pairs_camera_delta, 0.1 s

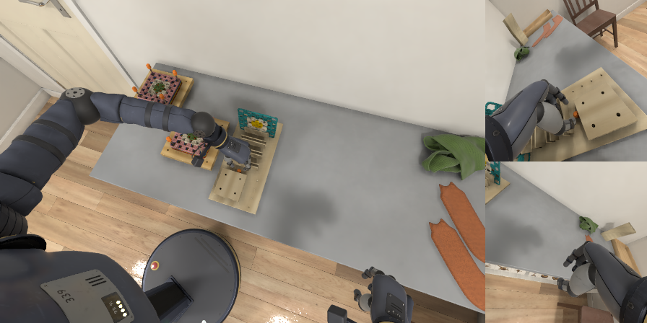R 280 289 515, 5 35 93, 58 -78 26, 15, tips 15 26 124, 15 68 126, 6 43 74, -10 40 66, -22 39 59. L -13 18 772, 2 42 91, -96 -25 13, 19, tips 15 -23 124, 15 -70 126, 7 -44 74, -10 -40 66, -21 -39 60. Base. Camera 794, -5 -35 -93

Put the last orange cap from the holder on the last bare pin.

R: position x=+0 y=+0 z=+0 grip=+1 thumb thumb_x=+0 thumb_y=+0 thumb_z=+0 index index_x=+0 index_y=+0 index_z=+0 middle middle_x=+0 middle_y=+0 middle_z=+0 ring ring_x=+0 ring_y=+0 ring_z=+0 little little_x=+0 little_y=+0 little_z=+0 | L: position x=+0 y=+6 z=+16 grip=-1 thumb thumb_x=+0 thumb_y=+0 thumb_z=+0 index index_x=+0 index_y=+0 index_z=+0 middle middle_x=+0 middle_y=+0 middle_z=-1 ring ring_x=+0 ring_y=+0 ring_z=+0 little little_x=+0 little_y=+0 little_z=+0 | base forward=+0 left=+0 turn_left=+0.0
